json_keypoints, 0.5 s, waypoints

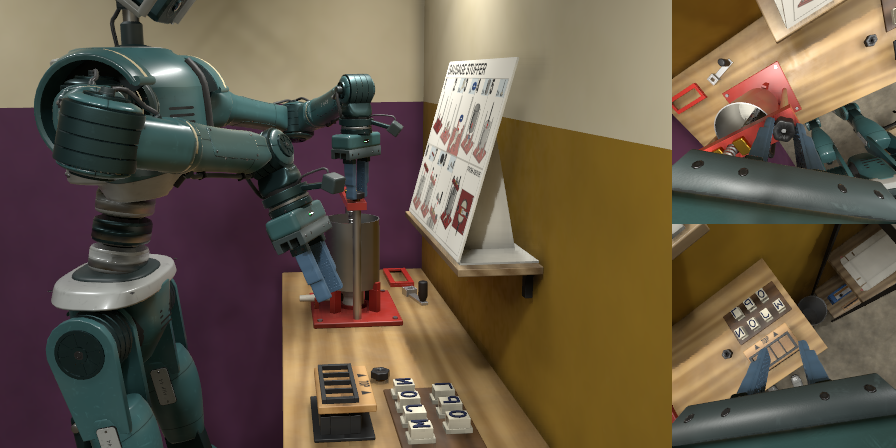R 392 -266 1026, 41 -10 -91, -23 -97 0, 40. L 401 227 1085, 0 1 -100, -52 -85 -1, 28. Base. Camera 504 -1284 1326, -10 98 -20, 100 9 -1
{"right": {"points": [342.5, -254.6, 1134.2, 398.9, -236.7, 1025.6, 385.0, -295.5, 1025.5]}, "left": {"points": [400.6, 225.8, 1204.6, 388.2, 206.4, 1084.5, 413.2, 247.1, 1084.8]}, "base": [0.0, 0.0, 0.000]}

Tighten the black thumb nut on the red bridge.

{"left": {"points": [400.6, 225.8, 1204.6, 384.1, 199.9, 1084.4, 417.3, 253.5, 1084.9]}}
